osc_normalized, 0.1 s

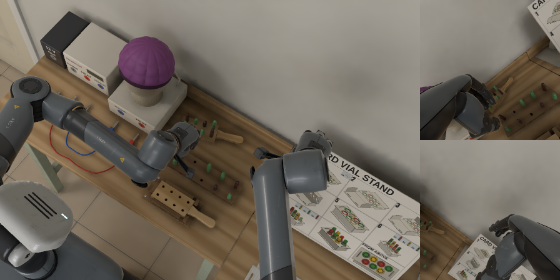R 520 -312 467, 0 0 -100, 100 0 0, 96, tips 17 -13 122, 29 106 123, 6 107 125, -18 107 121. L 500 -46 213, 0 0 -100, -100 0 0, 25, tips 17 -26 124, 25 -68 124, 6 -68 125, -13 -41 67. Camera 34 -280 1439, 39 14 -91, 53 -85 9

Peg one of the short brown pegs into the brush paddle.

[0.000, 0.000, 0.000, 0.000, 0.000, 0.000, -1.00, 0.000, 0.000, 0.000, 0.000, 0.000, 0.000, 0.000, 0.000, 0.000, 0.000, 0.000, 0.000, 0.003, -0.003, -0.018, 0.000, 0.000, -0.032, 0.65, 0.000, 0.000, 0.000, 0.000, 0.000, 0.000, 0.000, 0.000, 0.000, 0.000, 0.000, -0.007]
